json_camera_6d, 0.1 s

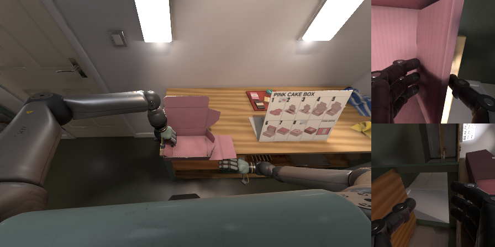R 215 251 743, -95 2 30, -25 -60 -76, 53, tips 0 -36 145, 23 34 146, 0 35 146, -23 34 147. L -106 106 713, 7 58 81, -100 6 4, 39, tips 0 29 145, 23 -28 147, 0 -27 147, -23 -29 147. Base. Head -4 54. Camera 1502, 0 -59 -81
{"right": {"position": [0.215, 0.251, 0.743], "rotation": [-0.169, 0.797, -0.580, -0.251, -0.604, -0.756], "gripper": 0.053, "thumb": [0.000, -0.036, 0.145], "index": [0.023, 0.034, 0.146], "middle": [0.000, 0.035, 0.146], "ring": [-0.023, 0.034, 0.147]}, "left": {"position": [-0.106, 0.106, 0.713], "rotation": [0.026, 0.811, -0.584, -0.997, 0.062, 0.042], "gripper": 0.039, "thumb": [0.000, 0.029, 0.145], "index": [0.023, -0.028, 0.147], "middle": [0.000, -0.027, 0.147], "ring": [-0.023, -0.029, 0.147]}, "base": [0.000, 0.000, 0.000], "head": [-0.068, 0.941]}

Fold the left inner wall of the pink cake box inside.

{"right": {"position": [0.215, 0.251, 0.743], "rotation": [-0.169, 0.797, -0.580, -0.252, -0.604, -0.756], "gripper": 0.053, "thumb": [0.000, -0.036, 0.146], "index": [0.023, 0.034, 0.147], "middle": [0.000, 0.034, 0.147], "ring": [-0.023, 0.034, 0.147]}, "left": {"position": [-0.106, 0.106, 0.713], "rotation": [0.026, 0.811, -0.584, -0.997, 0.062, 0.041], "gripper": 0.036, "thumb": [0.000, 0.028, 0.145], "index": [0.023, -0.027, 0.147], "middle": [0.000, -0.026, 0.147], "ring": [-0.023, -0.027, 0.147]}, "base": [0.000, 0.000, 0.000], "head": [-0.067, 0.941]}
